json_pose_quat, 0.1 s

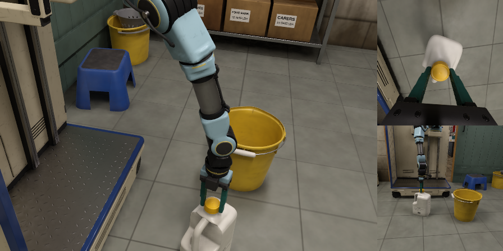R -11 -626 268, 0 -1 -100, -23 -97 0, 47. Camera -718 -653 1041, 81 13 -58, 20 -98 6
{"arm": {"position": [-0.011, -0.626, 0.268], "rotation": [0.003, 0.994, -0.113, 0.000], "gripper": 0.047}}

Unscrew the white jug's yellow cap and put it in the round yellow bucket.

{"arm": {"position": [-0.009, -0.627, 0.269], "rotation": [-0.004, 0.993, 0.121, 0.001], "gripper": 0.037}}
